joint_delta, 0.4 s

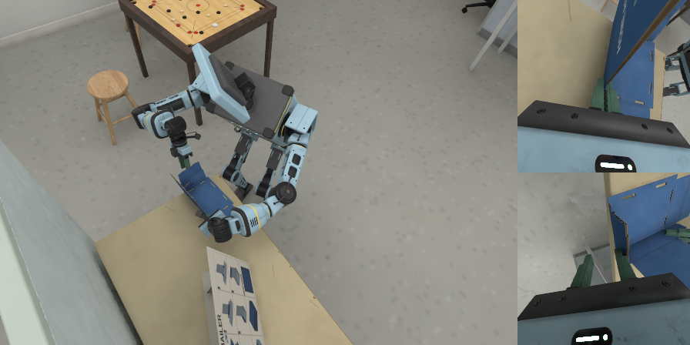R joints 111 41 -53 125 83 -98 98, 473 -127 930, 29 31 -91, 29 87 39, 39. L joints 116 17 -66 50 -64 98 -67, 614 74 879, -36 -62 -69, -93 32 19, 3. Torso joints 280. Base. Camera 1119 544 2251, -50 -23 -83, -48 88 4

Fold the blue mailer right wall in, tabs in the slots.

R631412375403548425521501 L498501500502500498501497 T501 B500500500
